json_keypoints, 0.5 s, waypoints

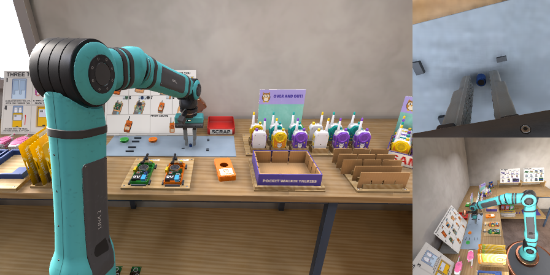R 561 407 21, 0 0 -100, -83 56 0, 22. Base. Camera 97 -479 523, 47 77 -43, 85 -53 -2
{"arm": {"points": [560.8, 407.5, 140.7, 578.0, 395.6, 20.7, 543.2, 419.1, 20.7]}, "base": [0.0, 0.0, 0.000]}

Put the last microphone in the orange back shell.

{"arm": {"points": [560.8, 407.8, 141.2, 571.7, 400.0, 21.2, 549.4, 415.0, 21.2]}, "base": [0.1, -0.1, 0.000]}
